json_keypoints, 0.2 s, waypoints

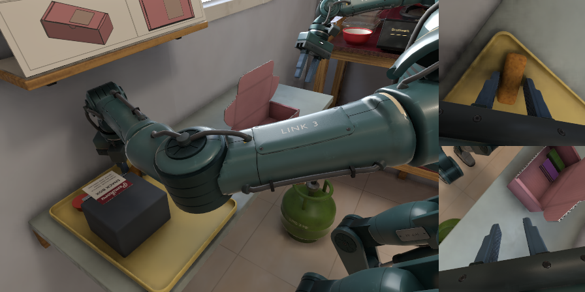R 448 -215 120, -3 53 -85, 47 76 46, 36. L 590 346 24, 11 -17 -98, -82 -57 0, 39. Base. Camera 68 621 475, 54 -61 -58, -76 -65 -2
{"right": {"points": [451.7, -278.6, 221.5, 434.9, -235.8, 107.1, 461.0, -193.8, 132.6]}, "left": {"points": [576.0, 366.7, 141.6, 565.4, 329.4, 24.2, 613.7, 362.8, 24.0]}, "base": [0.0, 0.0, 0.000]}

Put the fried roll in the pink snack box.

{"right": {"points": [450.3, -277.1, 222.0, 434.5, -235.3, 107.2, 460.4, -193.0, 132.5]}, "left": {"points": [575.9, 366.9, 141.3, 567.4, 330.3, 24.0, 613.2, 362.1, 24.0]}, "base": [-0.1, 0.2, 0.001]}
